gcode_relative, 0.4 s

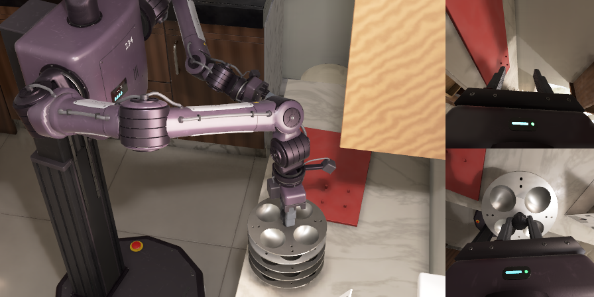R 589 -92 186, 0 0 -100, 59 -81 0, 32. L 442 268 144, 96 -14 -26, 26 -4 96, 60. Base. Camera 931 -1078 1387, -33 65 -69, 91 41 -4

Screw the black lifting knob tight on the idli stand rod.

T1 G91 G1 X0.9 Y0.0 Z-0.1 A0.3 B0.3 C-46.8 S0.0
